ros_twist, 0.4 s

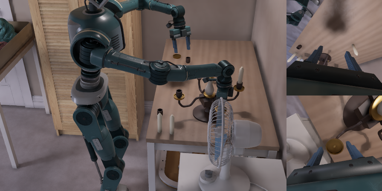R 625 -207 964, 0 0 -100, 22 98 0, 74. L 451 254 1043, 13 -22 -97, 85 53 0, 72. Base. Camera 398 -1610 1940, -8 84 -54, 100 7 -3

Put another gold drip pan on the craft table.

right_twist: {linear: {x: -0.001, y: 0.001, z: -0.008}, angular: {x: 0.00, y: 0.00, z: 0.00}}
right_gripper: {position: 0.074}
left_twist: {linear: {x: 0.000, y: 0.000, z: 0.000}, angular: {x: 0.00, y: 0.00, z: 0.00}}
left_gripper: {position: 0.072}
cmd_vel: {linear: {x: 0.000, y: 0.000}, angular: {z: 0.000}}
